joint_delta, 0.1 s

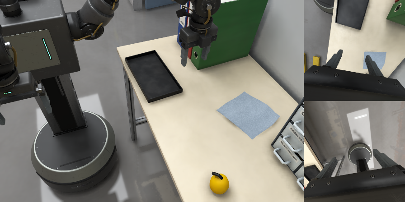R joints 149 -11 -135 78 -38 67 -172, 505 14 250, 0 0 -100, 0 -100 0, 110. L joints -18 144 5 83 -74 54 108, 440 554 243, 0 -1 -100, -9 100 -1, 70. Torso joints 590. Camera 1011 196 769, -62 22 -75, 34 94 0

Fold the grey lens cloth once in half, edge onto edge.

L448475461422523493470500
